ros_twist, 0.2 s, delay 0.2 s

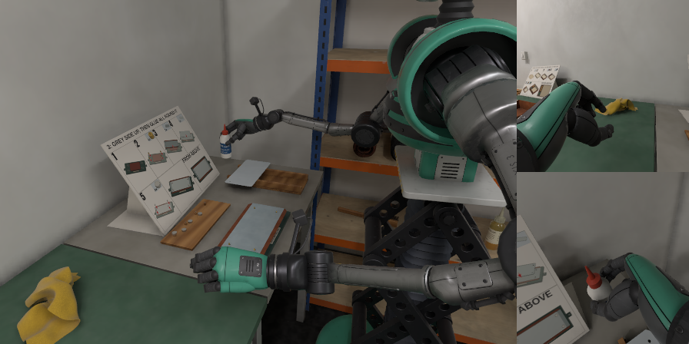R 658 -352 124, 61 49 -62, 67 -74 7, 36, tips 15 20 124, 23 71 125, 6 72 125, -10 40 60, -21 39 54. L 428 357 132, 79 -24 -57, -59 -56 -59, 14, tips 15 -27 124, 15 -67 126, 7 -44 74, -10 -40 66, -21 -39 60. Base. Camera 178 829 579, 26 -87 -43, -96 -28 -1

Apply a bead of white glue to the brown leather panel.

right_twist: {linear: {x: -0.074, y: 0.120, z: -0.005}, angular: {x: -0.94, y: -0.18, z: 0.40}}
right_gripper: {position: 0.021}
right_thumb: {thumb_x: 0.000, thumb_y: 0.000, thumb_z: 0.000}
right_index: {index_x: 0.000, index_y: 0.000, index_z: 0.000}
right_middle: {middle_x: 0.000, middle_y: 0.000, middle_z: 0.000}
right_ring: {ring_x: 0.000, ring_y: 0.000, ring_z: 0.000}
right_little: {little_x: 0.000, little_y: 0.000, little_z: 0.000}
left_twist: {linear: {x: 0.000, y: 0.000, z: 0.000}, angular: {x: 0.00, y: 0.00, z: 0.00}}
left_gripper: {position: 0.014}
left_thumb: {thumb_x: 0.000, thumb_y: 0.000, thumb_z: 0.000}
left_index: {index_x: 0.000, index_y: 0.000, index_z: 0.000}
left_middle: {middle_x: 0.000, middle_y: 0.000, middle_z: 0.000}
left_ring: {ring_x: 0.000, ring_y: 0.000, ring_z: 0.000}
left_little: {little_x: 0.000, little_y: 0.000, little_z: 0.000}
cmd_vel: {linear: {x: 0.000, y: 0.000}, angular: {z: 0.00}}
